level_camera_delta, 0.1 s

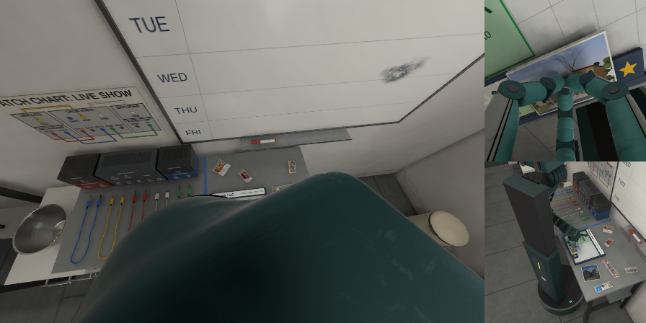R 3 824 68, 4 100 -1, 68 -4 -73, 5, tips 0 -10 151, 9 5 152, -10 5 152. Base. Head -39 63. Camera 1686, 0 89 46, 100 0 0

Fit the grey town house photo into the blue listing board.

R499503500500500499532t500529479i463479464m536479465 B500500500
